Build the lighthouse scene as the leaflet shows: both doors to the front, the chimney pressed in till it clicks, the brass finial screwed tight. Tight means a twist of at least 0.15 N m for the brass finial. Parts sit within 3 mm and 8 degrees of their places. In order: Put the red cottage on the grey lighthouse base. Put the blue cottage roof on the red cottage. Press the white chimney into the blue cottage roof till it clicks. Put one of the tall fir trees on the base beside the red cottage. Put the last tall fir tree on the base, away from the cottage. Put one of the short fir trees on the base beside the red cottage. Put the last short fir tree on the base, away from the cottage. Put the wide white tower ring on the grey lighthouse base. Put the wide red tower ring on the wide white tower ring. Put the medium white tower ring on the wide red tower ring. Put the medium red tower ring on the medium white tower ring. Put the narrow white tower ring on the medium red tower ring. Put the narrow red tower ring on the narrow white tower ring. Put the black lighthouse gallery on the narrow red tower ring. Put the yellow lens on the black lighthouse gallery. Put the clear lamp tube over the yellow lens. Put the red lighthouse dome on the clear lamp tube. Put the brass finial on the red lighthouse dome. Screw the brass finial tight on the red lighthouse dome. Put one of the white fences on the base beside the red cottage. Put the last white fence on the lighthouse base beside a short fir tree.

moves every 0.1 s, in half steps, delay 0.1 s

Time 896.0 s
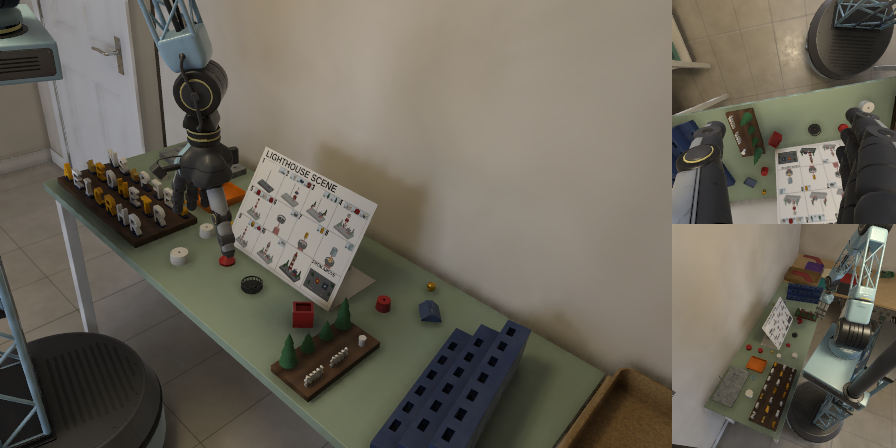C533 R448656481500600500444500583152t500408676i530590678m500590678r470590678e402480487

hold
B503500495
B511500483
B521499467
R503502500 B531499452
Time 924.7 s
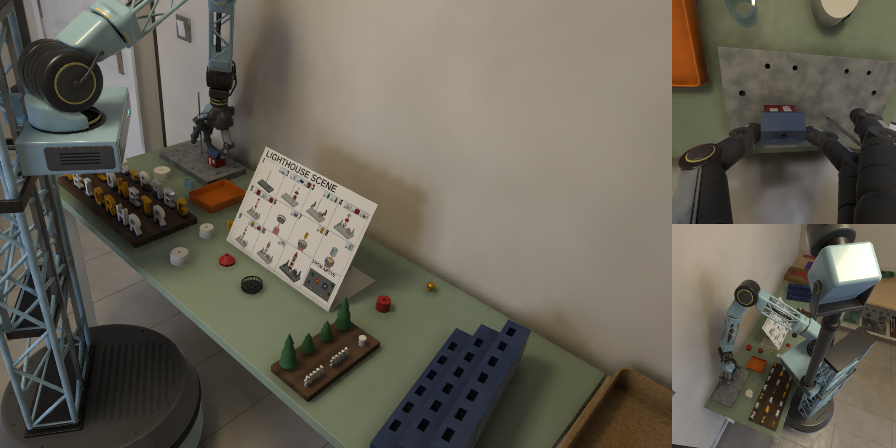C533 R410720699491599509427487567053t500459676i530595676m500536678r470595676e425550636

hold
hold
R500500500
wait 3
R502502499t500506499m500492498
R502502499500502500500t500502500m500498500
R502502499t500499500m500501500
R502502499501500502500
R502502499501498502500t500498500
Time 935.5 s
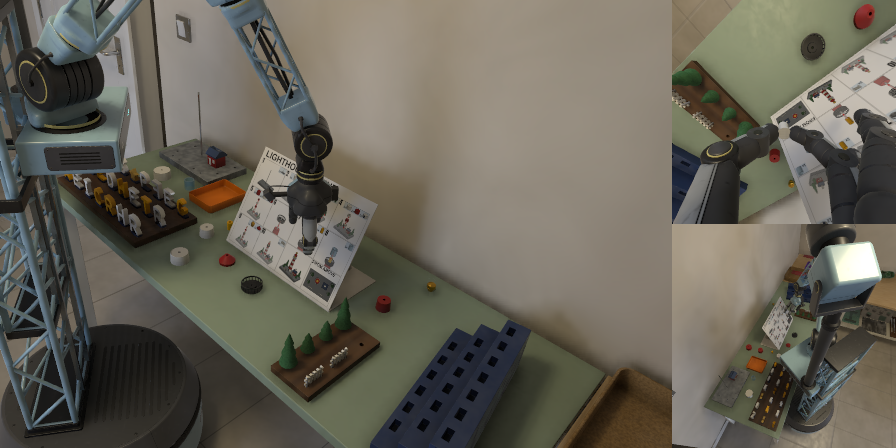C533 R493690527502600506482495598012t500481676i530598675m500517677r470600674e433521511

R430492611501470502500
R432492611501470502500
R434492610501470502500
R433492609501470502500
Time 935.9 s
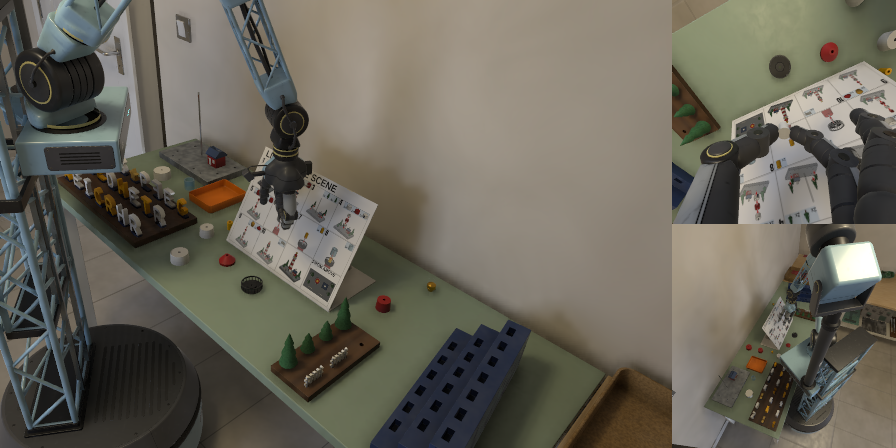C533 R478688549500600506461495592012t500481676i530594676m500517677r470595676e432515525

R428494610501472502500
R427496611501472502500
R430496611500472500500
R430498611500472500500
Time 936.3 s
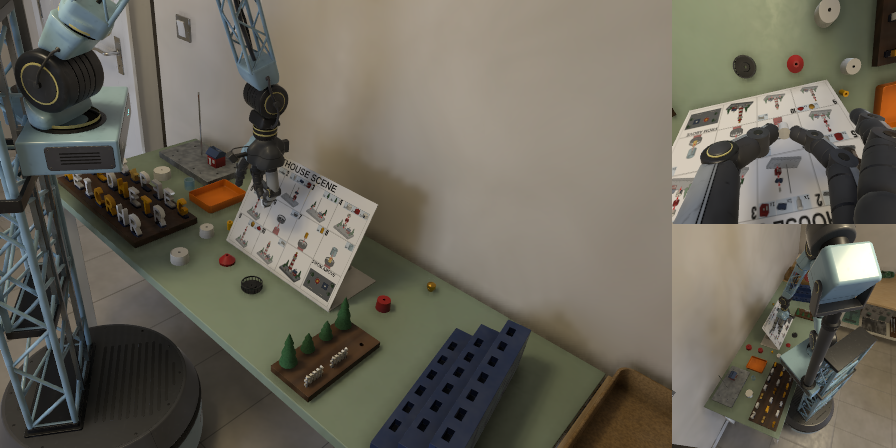C533 R462687572499600506442495582012t500481676i530594676m500517677r470595676e430510542

R428498610501474502500
R431498607501474502500
R434496607501474502500
R438498612501474502500
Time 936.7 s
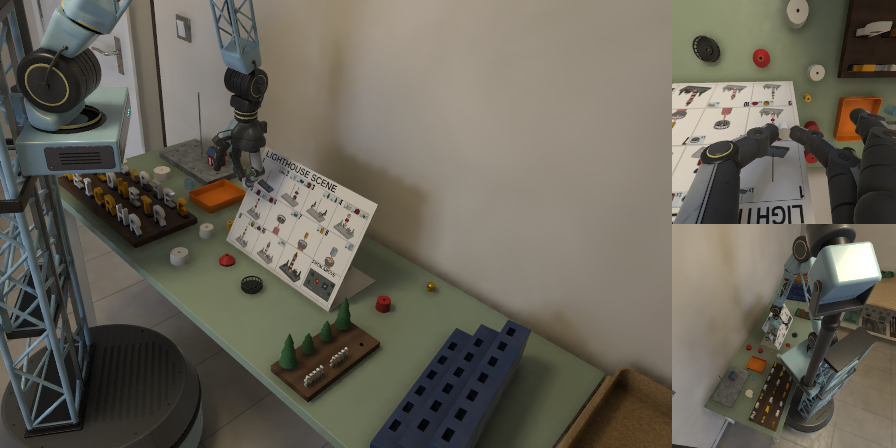C533 R447687595498600505428495569012t500481676i530594676m500517677r470595676e427508560

R442502614501474502500
R445504617501474502500
R449504621501474502500
R454506621500474500500
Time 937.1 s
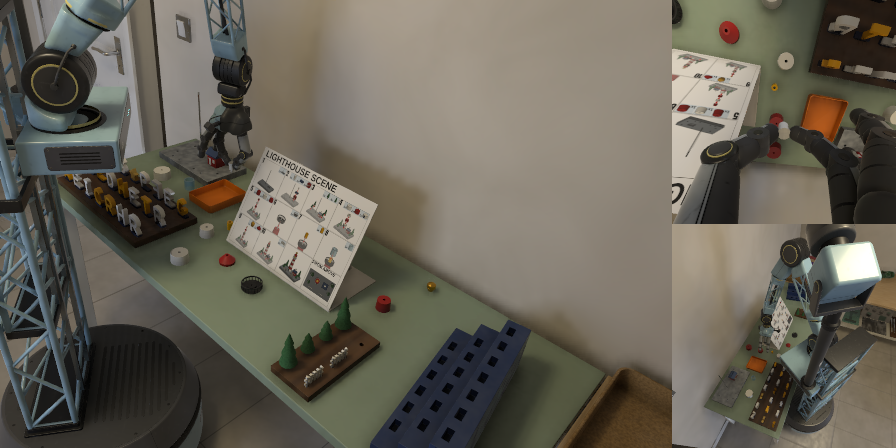C533 R435687619496600505416494554012t500481676i530594676m500517677r470595676e425510578

R462508621498472501500
R463512622500472503500
R464514624501472502500
R464516624500472500500
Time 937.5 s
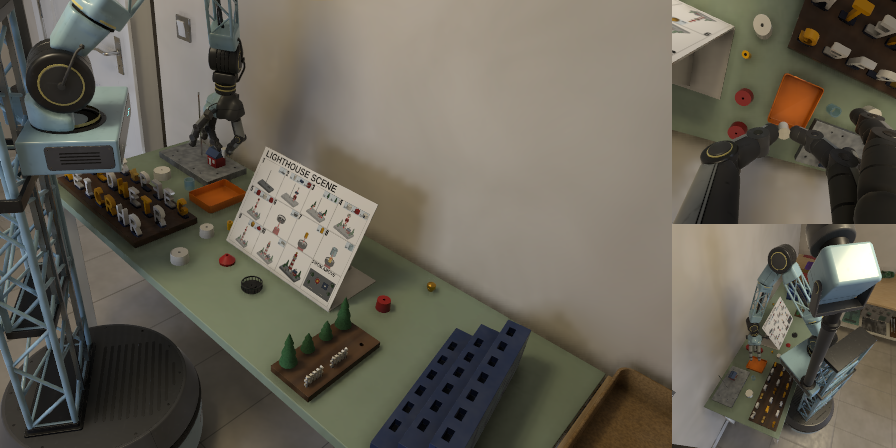C533 R426689644495600503407494536012t500481676i530594676m500517677r470595676e427517593

R465516625500472500500
R469520623500472500500
R472524620500472500500
R469530620503472500500
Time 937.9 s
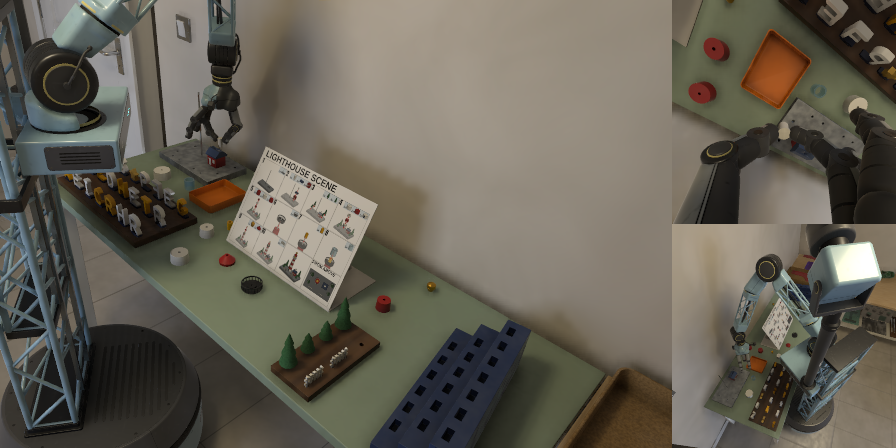C533 R419693670494600500401494516012t500481676i530594676m500517677r470595676e429528610

R469536617503474500500
R473542600502478499500
R477544581502480499500
R484542551502488499500
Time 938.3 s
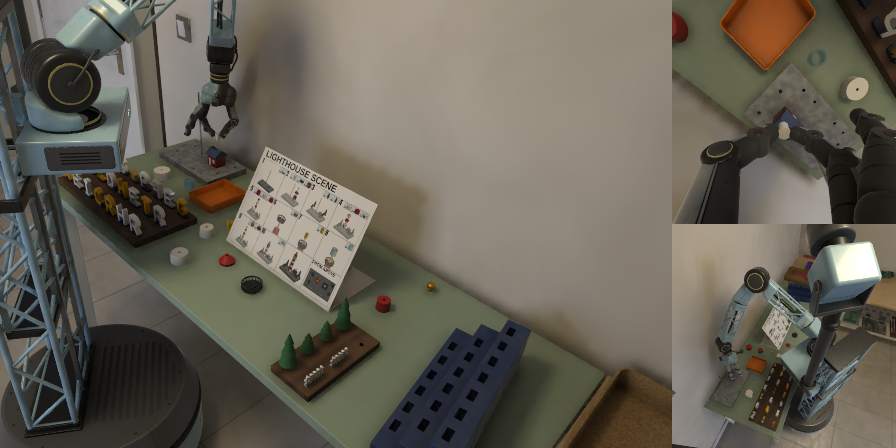C533 R412701693494600499400494498012t500481676i530594676m500517677r470595676e430542625

R491536523503494500500
R497520505
R500506500
R500500500
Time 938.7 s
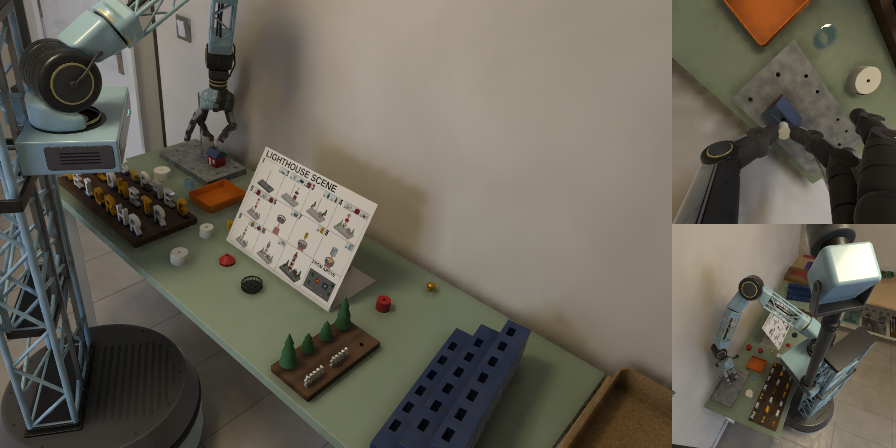C533 R410707698494600500400494493012t500481676i530594676m500517677r470595676e430547629

hold
hold
hold
R500498497
hold
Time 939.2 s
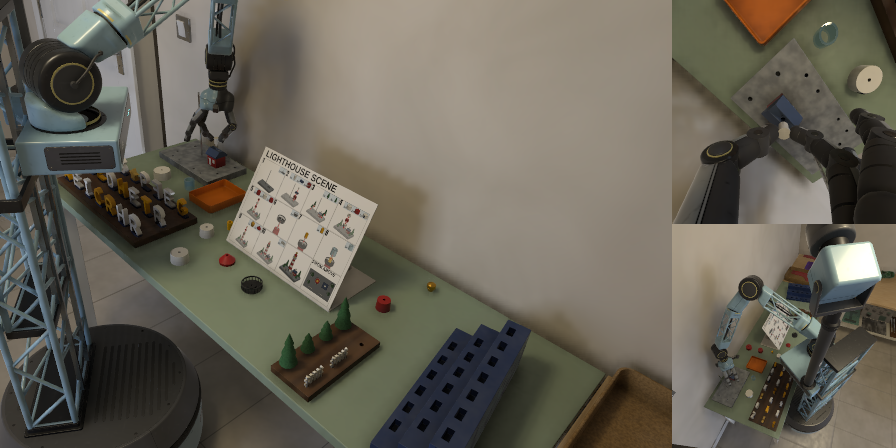C533 R410707698494600500400494493012t500481676i530594676m500517677r470595676e430547629

hold
hold
R502508499
R500516497
R500520500
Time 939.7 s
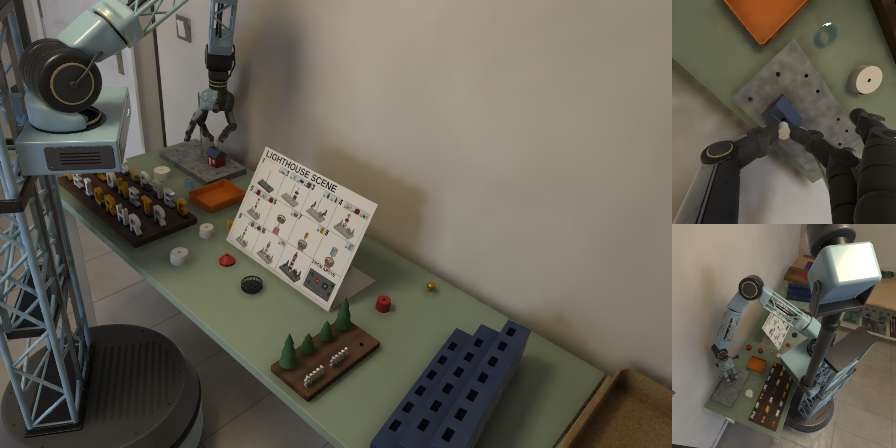C533 R410708698494600500400494493012t500481676i530594676m500517677r470595676e430548629

R498520501
R500520500
R500518500
R500510500
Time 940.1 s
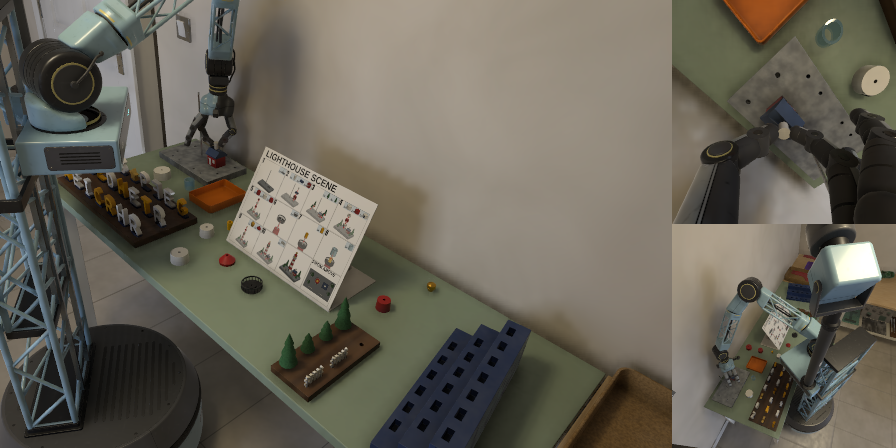C533 R410713698494600500400494494012t500482676i530594676m500517677r470595676e430550631

hold
hold
R500500500
hold
hold
hold
R500500500
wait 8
R500502500500502500500t500507497m500489496
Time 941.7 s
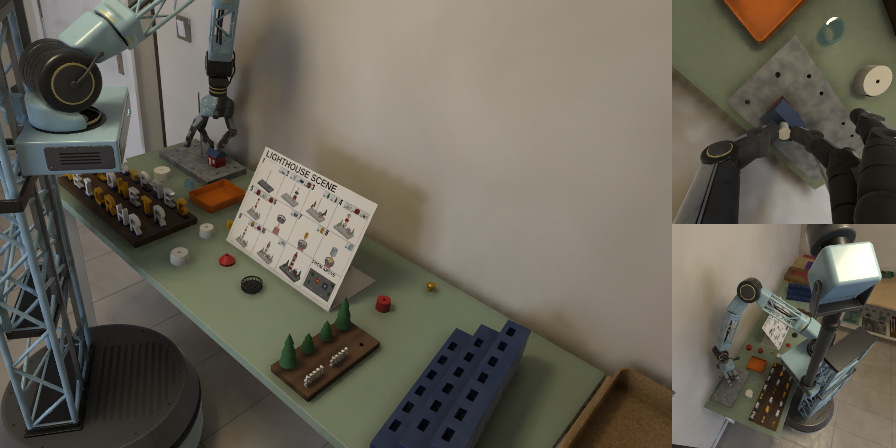C533 R410713698494600500400494494012t500482675i530594676m500517677r470595676e430550631

R499506498t500501500m500499500
Rt500499500m500501500
R499504498500498500500
Rt500499500
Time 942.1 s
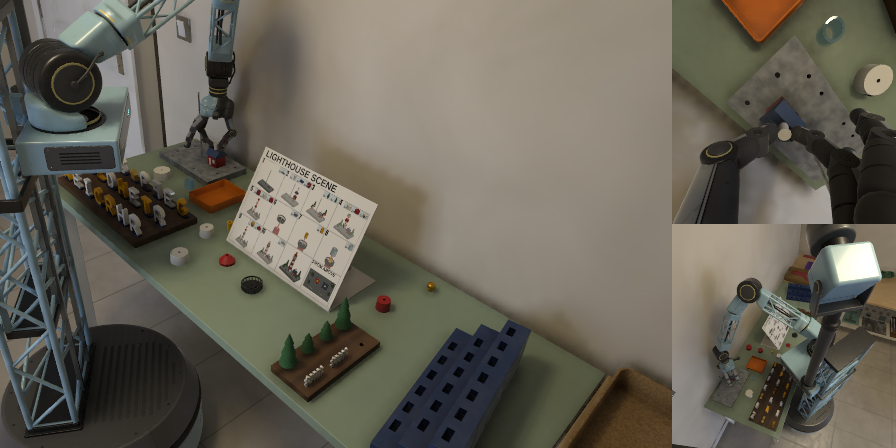C533 R410713698494600500400494494015t500480676i530594676m500519678r470595676e430551632

R500500500t500499500m500501500
Rt500495500i500502499m500504500r500502499
Rt500493500i500514493m500506500r500515492
Rt500495500i500517491m500504500r500517491
Ri500521488r500516490
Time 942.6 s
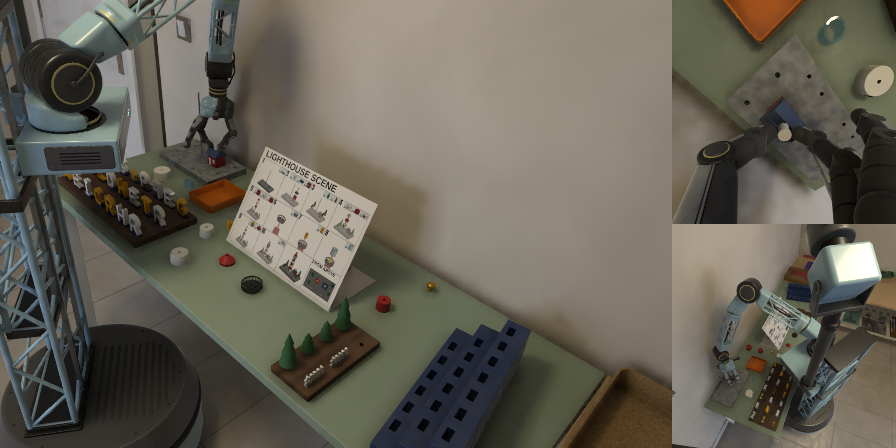C533 R410713698494600500400494494024t500475676i530602673m500523678r470603672e430551632

R502496499i500515490r500515489
R500478494i500512491r500513490
R503458485t500498500i500506494m500502500
R511448451499500498500t500494500i500505496m500506500r500505496
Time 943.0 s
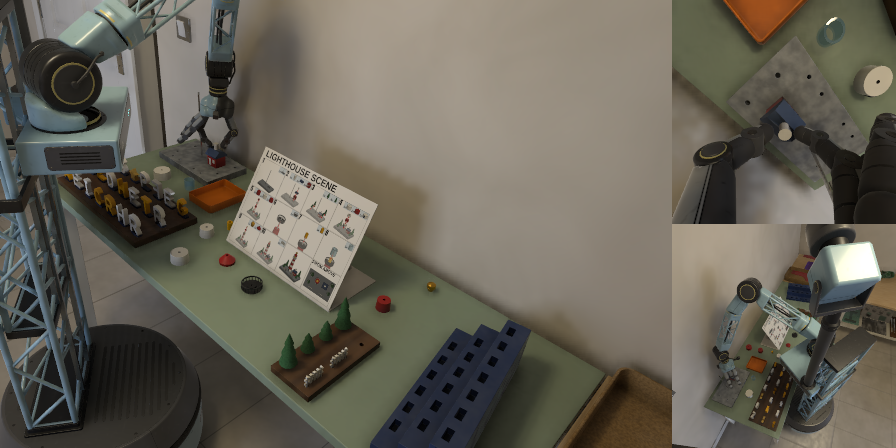C533 R410711697494600500400494493027t500474676i530619662m500524678r470621660e430547629

R519452415497500500500t500492500i500505496m500508500
R521462387496500501500
R519472372496500501500
R522480370
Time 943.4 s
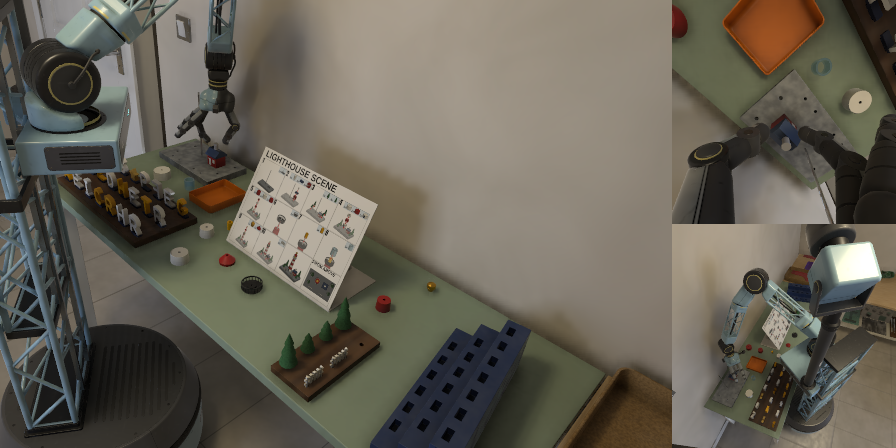C533 R414701679494600499400494494041t500467676i530624658m500531678r470624657e431534615

R525484370496500501500
R526486371494500500500
R523486371494500500500
R519488370494500500500
